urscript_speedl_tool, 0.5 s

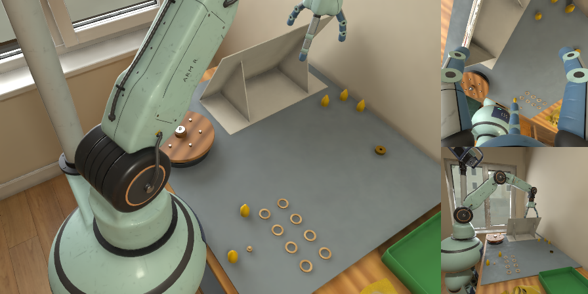R 234 529 826, -6 99 8, 58 10 -81, 142, tips 0 -82 146, 71 41 146, -71 41 147. Base. Camera 844, -1 76 65, 100 1 0

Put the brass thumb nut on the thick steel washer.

speedl(in_tool([0.042, 0.100, 0.070, -0.04, 0.03, 0.02]), a=5)
rq_move(44)
set_thumb([0.000, 0.031, 0.001])
set_index([-0.030, -0.018, 0.001])
set_middle([0.028, -0.017, 0.001])
set_base([0.000, -0.001, 0.000])
